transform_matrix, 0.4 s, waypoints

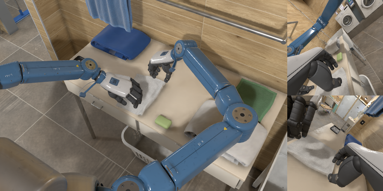R 771 -490 952, 0 1 -100, 68 73 1, 48, tips 21 32 177, 30 101 178, 6 102 178, -18 102 172, -39 104 155. L 621 -303 964, 1 -29 -96, 51 83 -25, 44, tips 21 -34 177, 30 -99 178, 6 -99 178, -18 -101 173, -39 -103 155. Camera -199 -312 2051, 62 -5 -79, -16 -98 -7
right matrix: -0.733 0.681 0.001 0.771 0.681 0.733 0.011 -0.490 0.007 0.009 -1.000 0.952; gripper: 0.048; thumb: 0.021 0.032 0.177; index: 0.030 0.101 0.178; middle: 0.006 0.102 0.178; ring: -0.018 0.102 0.172; little: -0.039 0.104 0.155
left matrix: -0.862 0.507 0.013 0.621 0.481 0.826 -0.293 -0.303 -0.159 -0.246 -0.956 0.964; gripper: 0.044; thumb: 0.021 -0.034 0.177; index: 0.030 -0.099 0.178; middle: 0.006 -0.099 0.178; ring: -0.018 -0.101 0.173; little: -0.039 -0.103 0.155

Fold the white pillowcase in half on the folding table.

right thumb: 0.022 0.031 0.177; middle: 0.006 0.101 0.179; little: -0.039 0.105 0.155
left matrix: -0.730 0.684 0.003 0.615 0.684 0.730 -0.006 -0.338 -0.006 -0.002 -1.000 0.953
